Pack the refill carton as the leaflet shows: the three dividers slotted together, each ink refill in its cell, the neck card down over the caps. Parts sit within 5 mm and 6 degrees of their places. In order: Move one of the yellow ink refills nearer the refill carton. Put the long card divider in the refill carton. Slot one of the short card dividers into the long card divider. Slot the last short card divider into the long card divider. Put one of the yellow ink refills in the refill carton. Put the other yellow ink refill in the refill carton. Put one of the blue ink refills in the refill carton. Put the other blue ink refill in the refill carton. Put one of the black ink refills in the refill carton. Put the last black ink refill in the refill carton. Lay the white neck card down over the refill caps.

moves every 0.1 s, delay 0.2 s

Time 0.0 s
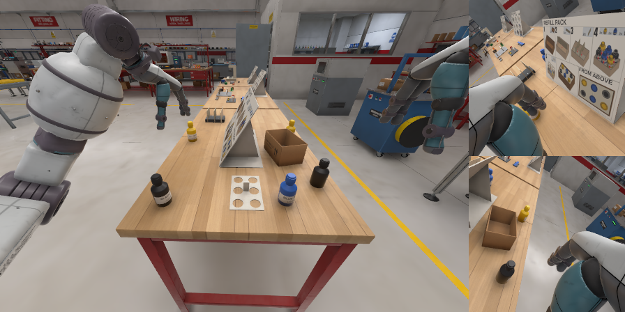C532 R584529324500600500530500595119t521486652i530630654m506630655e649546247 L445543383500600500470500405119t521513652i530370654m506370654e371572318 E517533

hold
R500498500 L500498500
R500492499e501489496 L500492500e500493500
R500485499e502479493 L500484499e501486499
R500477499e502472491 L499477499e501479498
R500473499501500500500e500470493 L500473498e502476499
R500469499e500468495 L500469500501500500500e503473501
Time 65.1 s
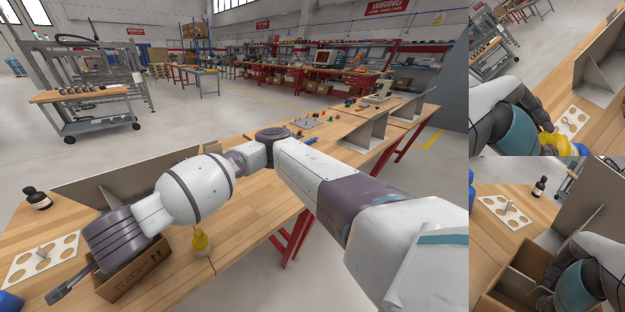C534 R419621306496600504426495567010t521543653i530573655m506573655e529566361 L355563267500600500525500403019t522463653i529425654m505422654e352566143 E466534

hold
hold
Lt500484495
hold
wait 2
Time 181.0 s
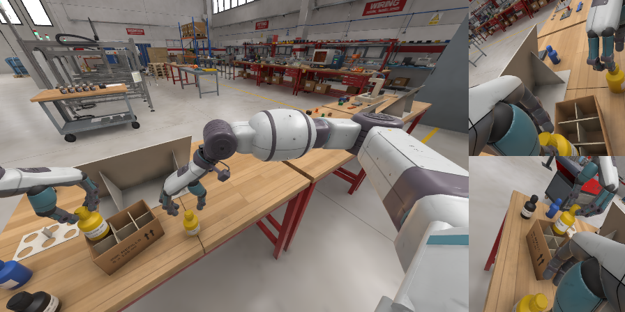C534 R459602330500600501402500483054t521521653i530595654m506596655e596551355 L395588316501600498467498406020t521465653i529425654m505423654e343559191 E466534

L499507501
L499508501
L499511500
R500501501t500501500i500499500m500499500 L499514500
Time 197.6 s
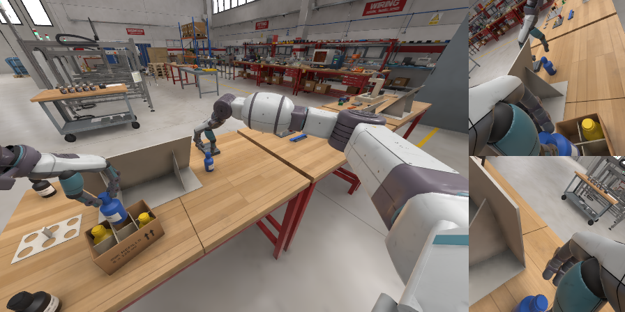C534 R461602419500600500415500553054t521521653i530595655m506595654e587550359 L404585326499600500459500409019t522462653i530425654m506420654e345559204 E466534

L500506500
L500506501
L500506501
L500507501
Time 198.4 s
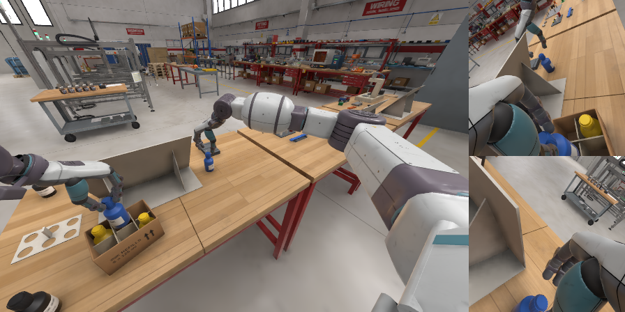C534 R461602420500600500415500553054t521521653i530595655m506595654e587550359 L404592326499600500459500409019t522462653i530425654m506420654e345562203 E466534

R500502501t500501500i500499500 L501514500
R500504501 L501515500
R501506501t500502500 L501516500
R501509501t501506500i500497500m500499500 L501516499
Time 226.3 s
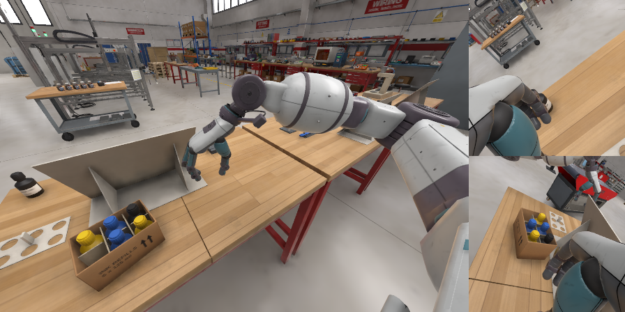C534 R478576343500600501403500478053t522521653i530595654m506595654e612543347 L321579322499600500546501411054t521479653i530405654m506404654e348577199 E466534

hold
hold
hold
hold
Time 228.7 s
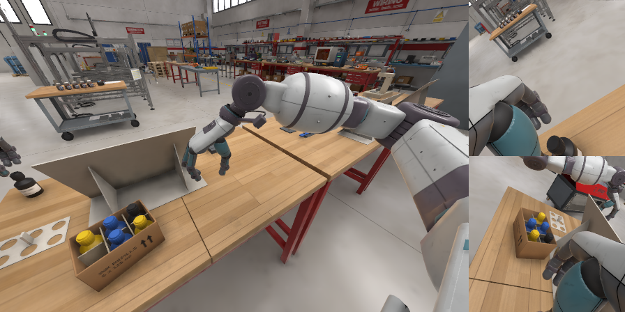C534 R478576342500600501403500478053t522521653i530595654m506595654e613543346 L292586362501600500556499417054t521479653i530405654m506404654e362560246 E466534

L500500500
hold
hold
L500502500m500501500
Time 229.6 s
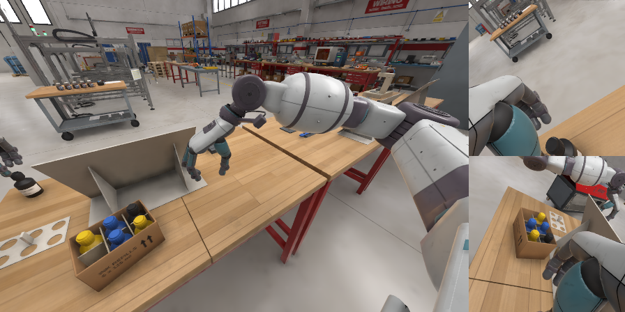C534 R478576342500600501403500478053t522521653i530595654m506595654e613543346 L292588363500600500556500417051t521477653i530406654m506405655e362561246 E466534

L499512500t500494499i500504500m500503500
L499512500t500499500i500502500
L499509500i500501500m500501500
L499505500t500496500i500503500m500503500
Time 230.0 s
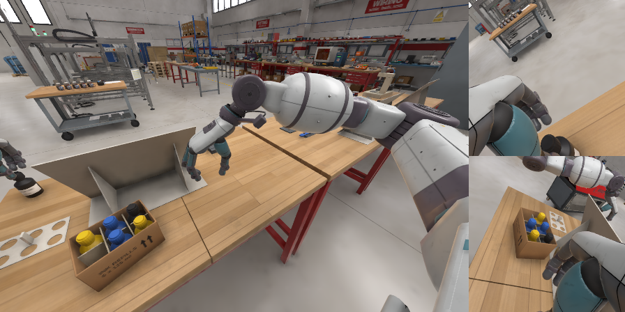C534 R478576342500600501403500478053t522521653i530595654m506595654e613543346 L292592363500600500556500417043t522472653i530409654m506408655e362562246 E466534

L500502500t500501500i500499500m500501500
Lt500496500i500502500m500502500
Lt500503500i500500501
hold
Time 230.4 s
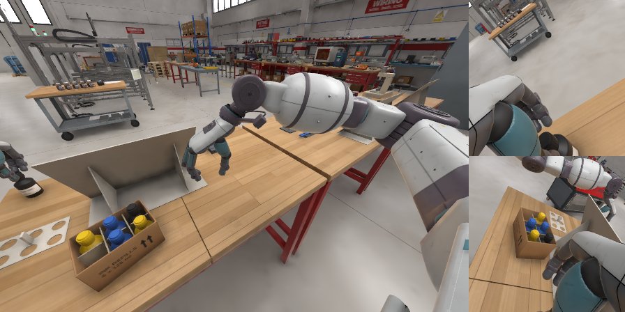C534 R478577342500600501403500478053t522521653i530595654m506595654e613543346 L292594363500600500556500417040t522471653i530411654m506410654e362563246 E466534

hold
Lt500496500i500504499m500503500
Li500507499m500505500
Lm500505500
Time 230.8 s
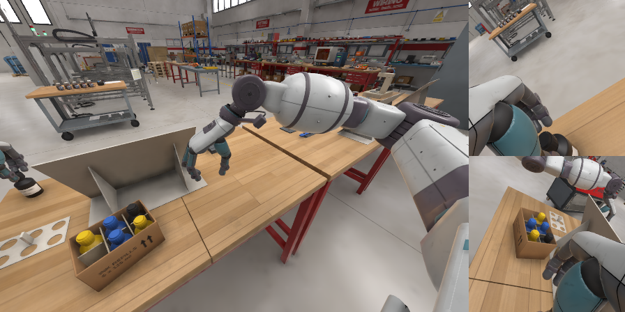C534 R478576342500600501403500478053t522521653i530595654m506595654e613543346 L292595363500600500556500417042t522473653i530411655m506411654e362563246 E466534

Lt500497500i500504500m500505500
Lt500497500i500504500m500505500
Lt500497500i500504500m500505500
Lt499496500i500504500m500505500
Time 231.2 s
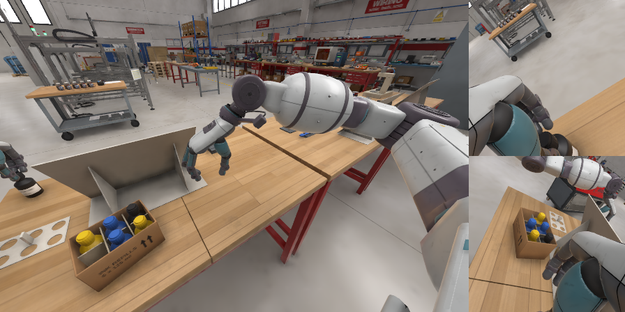C534 R478576342500600501403500478053t522521653i530595654m506595654e613543346 L292595363500600500556500417029t522468653i530418654m506418655e362563246 E466534

Li500504500m500505500
Lt500501500i500504500m500500499
Li500505500m500499499
Lt500495499i500501499m500503499
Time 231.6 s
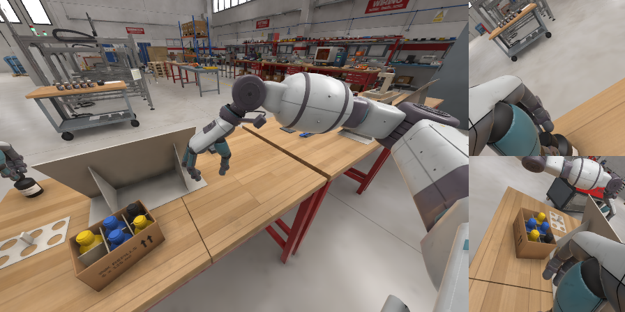C534 R478576342500600501403500478053t522521653i530595654m506595654e613543346 L292594363500600500556500417023t521466653i530423655m506422655e362563246 E466534

Lt501488497i500503498m500505499
hold
Lt501488498i500505499m500505499
Li500506499
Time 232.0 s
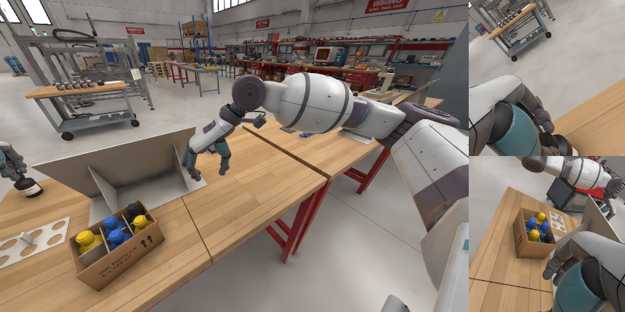C534 R478577342500600501403500478053t522521653i530595654m506595654e613543346 L292595363500600500556500417021t522465653i530424654m506422654e362563246 E466534

Lm500506498
Lt500489497
hold
hold
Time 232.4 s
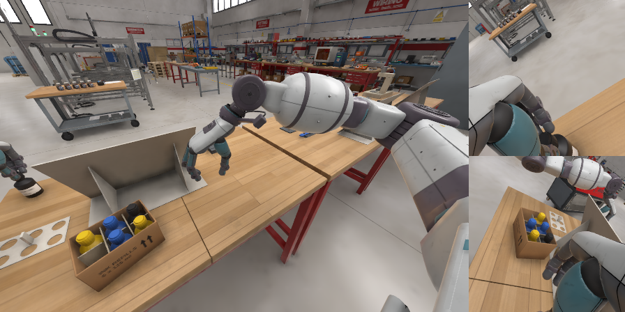C534 R478576342500600501403500478053t522521653i530595654m506595654e613543346 L292594363500600500556500417020t522464653i530425654m505422655e362563246 E466534

L500499500
L500497500
L500494500
L501490499
L504485497
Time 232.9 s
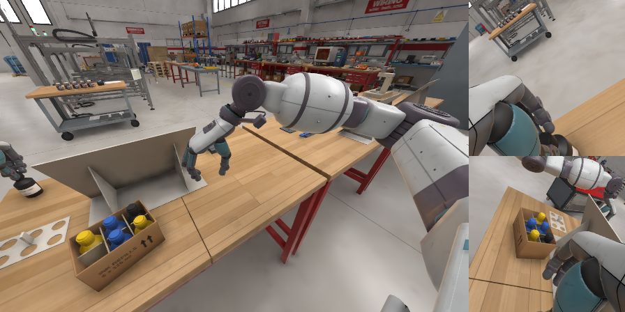C534 R478577342500600501403500478053t522521653i530595654m506595654e613543346 L292594363500600500556500417020t522464653i530425654m505422655e362563246 E466534

L507481493
L511478488t500488497i499506498m501507498
L514476482t500486496m501507497
L518473477t500484496i499508497m501508497
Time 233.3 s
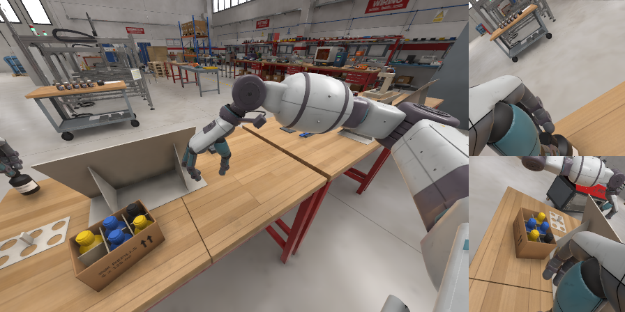C534 R478577342500600500403500478053t522521653i530595654m506595654e613543346 L294587361500600500556500417020t522464653i530425654m505422655e360563242 E466534

L522473475
L527477472500502499500
L530482470499504499500e488508467
L532486467499505499500e488508464
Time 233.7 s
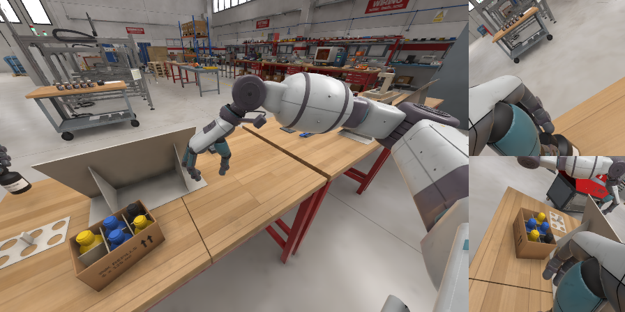C534 R478576342500600500403500478053t522521653i530595654m506595654e613543346 L303576351499600501555501417019t522464653i530425654m506422655e355566231 E466534

L535486465499506499500
L539488461499508498500
L541490459499508498500
L541493459499508498500
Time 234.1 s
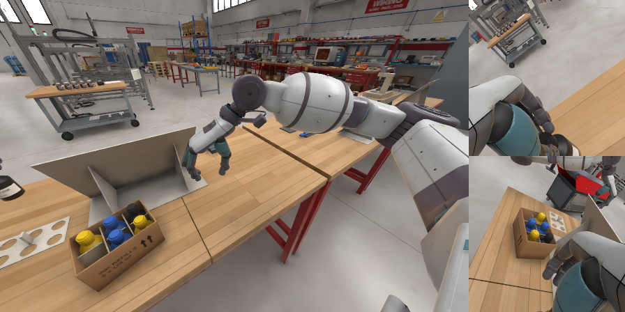C534 R478576342500600500403500478053t522521653i530595654m506595654e613543346 L315571339499600500549501413019t522464653i530425654m506422655e352569219 E466534

L541495460499509498500
L541495460499509498500e495504461
L540494459499509499500
L539492459499508499500
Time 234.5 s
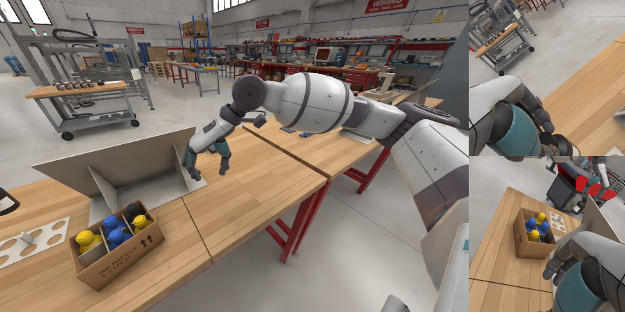C534 R478576342500600500403500478053t522521653i530595654m506595654e613543346 L334569321499600500538501407019t522464653i530425654m506422655e349574199 E466534

L540493460499508498500
L541493464499508498500
L543494467499508498500
L543495471499508498500
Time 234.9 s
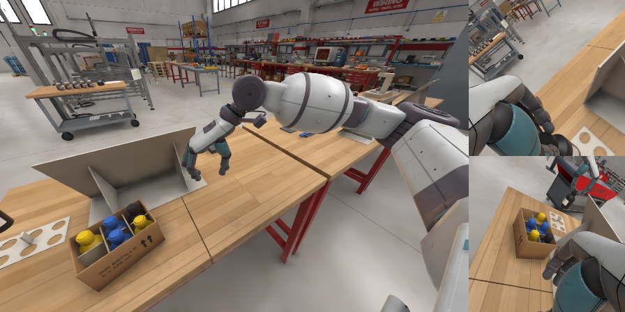C534 R478576342500600500403500478053t522521653i530595654m506595654e613543346 L348566307499600500529501404019t522464653i530425654m506422655e348574188 E466534

L543496474499508499500
L544495477499508499500
L546495480499507499500e499496490
L547496483499507498500
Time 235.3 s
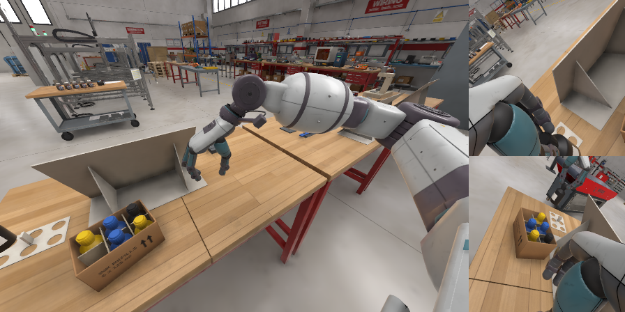C534 R478576342500600500403500478053t522521653i530595654m506595654e613543346 L367564294499600500517500401019t522464653i530425654m506422655e348574177 E466534

L548497485499506498500
L547499487500506499500t499485496i500507498m501509496
L545499490500507499500
L543499493499506499500
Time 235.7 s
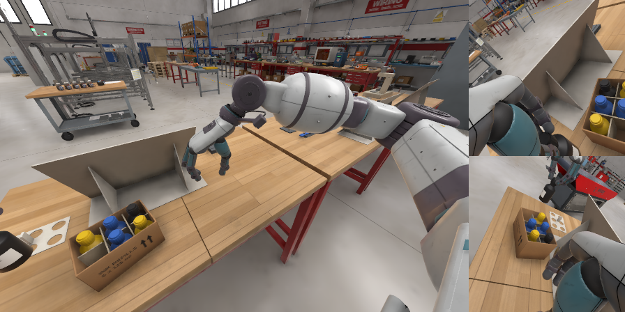C534 R478576342500600500403500478053t522521653i530595654m506595654e613543346 L386563287499600500508500400019t522464653i530426654m506422655e348574177 E466534

L540498497499505499500
L536499503500504499500
L531500509500503499500
L525502513
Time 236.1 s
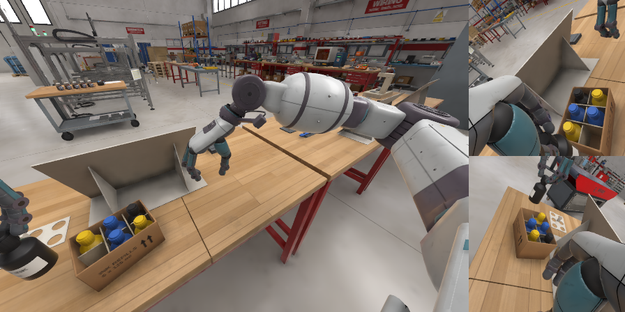C534 R478576342500600501403500478053t522521653i530595654m506595654e613543346 L402563286499600500501500400019t522464653i530426654m506422655e348575184 E466534

L520501515
L516503514
L512504512
L507505507
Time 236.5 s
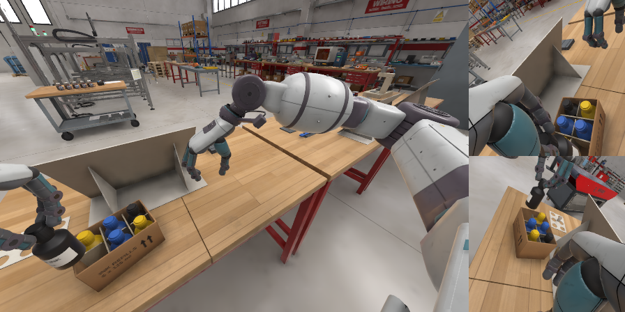C534 R478576342500600501403500478053t522521653i530595654m506595654e613543346 L411564291500600500500500400019t522464653i530426654m506422655e349576196 E466534

L504505503
L502505501
L501503500
hold
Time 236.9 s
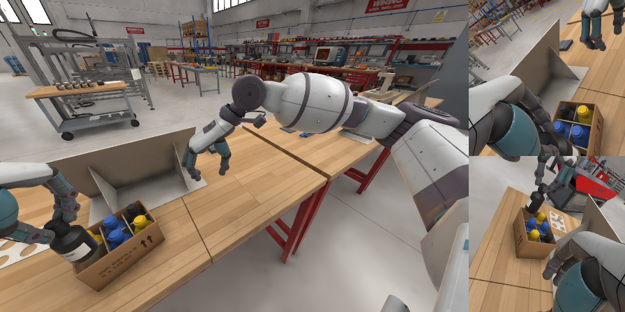C534 R478576342500600501403500478053t522521653i530595654m506595654e613543346 L413566293500600500500500400019t522464653i530426654m506422655e350577199 E466534

hold
L500500500
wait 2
L500500500
L501501500
L501503501
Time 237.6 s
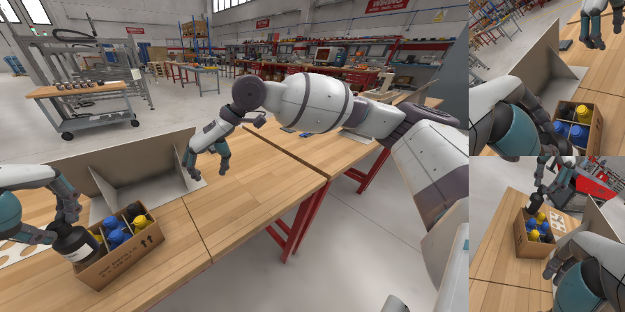C534 R478576342500600501403500478053t522521653i530595654m506595654e613543346 L413566293500600500500500400019t522464653i530426654m506422655e350578198 E466534

L501505501500500501500
L501507502
L502508501
L502508501
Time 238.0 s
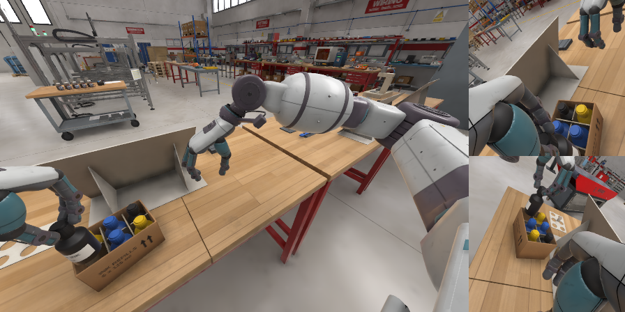C534 R478576342500600501403500478053t522521653i530595654m506595654e613543346 L414568294499600500500500400019t522464653i530426654m506422655e350579198 E466534

L501507499
L500506499
L499505499
L500506499
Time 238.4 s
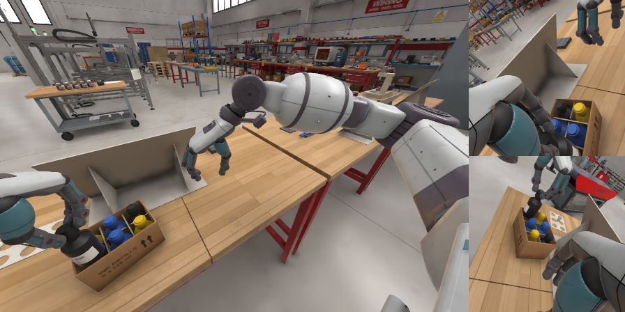C534 R478576342500600501403500478053t522521653i530595654m506595654e613543346 L414572294499600500500500400019t522464653i530426654m506422655e351581197 E466534

L500507498
L500508499
L500508500
L500510501
